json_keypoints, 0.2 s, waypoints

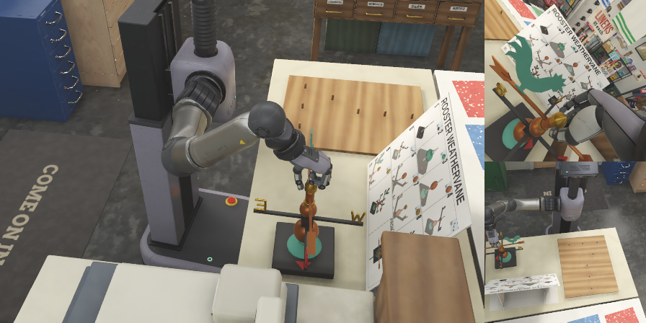R 426 -468 1023, -1 1 -100, 99 17 0, 18, tips 11 17 105, 15 58 106, 5 38 60, -8 35 52. Base. Camera 486 -1252 1799, -19 71 -67, 97 25 -1
{"arm": {"points": [426.9, -469.3, 1143.0, 407.5, -471.0, 1023.0, 445.1, -464.7, 1022.9], "thumb": [10.6, 17.0, 104.7], "index": [15.2, 57.6, 105.5], "middle": [5.4, 37.7, 59.8], "ring": [-8.2, 34.8, 51.9]}, "base": [0.0, 0.0, 0.000]}

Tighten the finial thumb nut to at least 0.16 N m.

{"arm": {"points": [427.0, -469.3, 1142.9, 411.8, -470.3, 1023.0, 440.9, -465.4, 1022.9], "thumb": [-3.4, 24.0, 104.7], "index": [28.2, 50.6, 105.5], "middle": [5.4, 37.6, 59.9], "ring": [-8.2, 34.8, 51.2]}, "base": [0.0, 0.1, 0.000]}
